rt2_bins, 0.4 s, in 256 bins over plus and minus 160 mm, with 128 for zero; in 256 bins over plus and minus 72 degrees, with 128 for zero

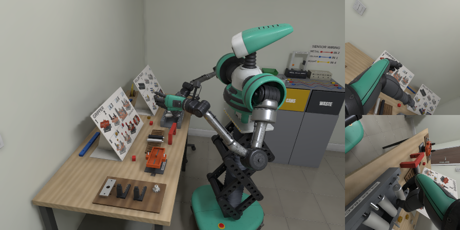R 365 -287 911, 47 -30 -83, 25 95 -20, 11, tips 16 28 124, 15 64 125, 7 45 63, -10 43 56, -22 42 51. L 460 78 1226, 9 -99 -10, -100 -9 -2, 96, tips 15 12 123, 21 -106 124, 4 -106 125, -13 -107 122, -28 -104 102. Base. Camera 629 1160 1686, -16 -87 -47, -99 16 3

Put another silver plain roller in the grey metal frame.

0 131 127 119 127 124 128 255 128 128 128 128 128 128 128 128 128 128 128 128 128 128 128 128 128 128 128 128 128 0 128 128 128 128 128 128 128 128 128 128 128 128 128 128 128 128 128 128
